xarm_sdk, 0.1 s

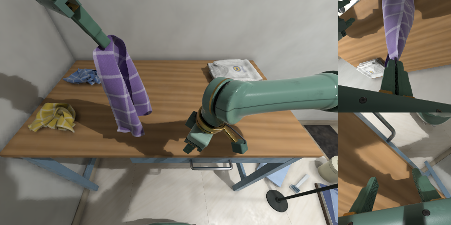R 386 -73 898, 11 17 -98, -84 54 0, 60. L 463 134 1170, 33 -31 -89, 67 75 -1, 2. Base. Head 0 50. Camera 179 0 1284, 64 0 -77, 0 -100 0
right.set_servo_cartesian([385.8, -73.4, 897.8, -179.8, 11.9, -122.4])
right.set_gripper_position(466)
left.set_servo_cartesian([463.0, 133.5, 1170.4, -179.4, 26.8, 138.6])
left.set_gripper_position(15)
base.move(0.0, 0.0, 0.0)
head.move(-0.1, 50.1)

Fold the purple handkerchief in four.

right.set_servo_cartesian([385.7, -73.4, 897.8, -179.8, 11.9, -122.4])
left.set_servo_cartesian([471.4, 131.1, 1170.0, -179.5, 26.1, 144.5])
left.set_gripper_position(0)
base.move(-0.3, 0.1, 0.0)
